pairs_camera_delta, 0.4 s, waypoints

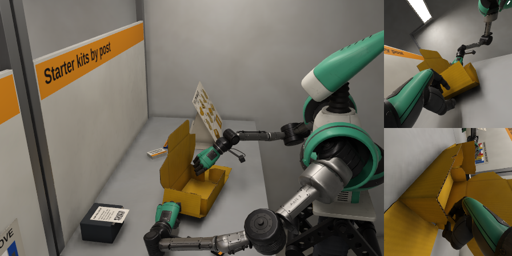R 24 202 1527, -54 61 59, -50 33 -80, 0, tips 17 36 106, 19 50 107, 6 45 62, -10 43 56, -22 42 51. L -48 311 1223, 19 34 92, -11 94 -32, 15, tips 15 -26 124, 15 -68 125, 7 -44 74, -10 -40 66, -21 -39 59. Base. Camera 809, 0 -92 -38

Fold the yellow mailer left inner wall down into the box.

R: position x=+0 y=+1 z=+1 rotation rx=+0.6 ry=+0.5 rz=+0.5 thumb thumb_x=+3 thumb_y=+19 thumb_z=-12 index index_x=+4 index_y=-15 index_z=-13 middle middle_x=+0 middle_y=+0 middle_z=+0 ring ring_x=+0 ring_y=-1 ring_z=+0 little little_x=+0 little_y=+0 little_z=+0 | L: position x=+4 y=-3 z=+7 rotation rx=-0.3 ry=-0.1 rz=+0.1 grip=+1 thumb thumb_x=+0 thumb_y=+1 thumb_z=+0 index index_x=+0 index_y=+0 index_z=+0 middle middle_x=+0 middle_y=+1 middle_z=-1 ring ring_x=+0 ring_y=+0 ring_z=+0 little little_x=+0 little_y=+0 little_z=-1 | base forward=+0 left=+0 turn_left=+0.0
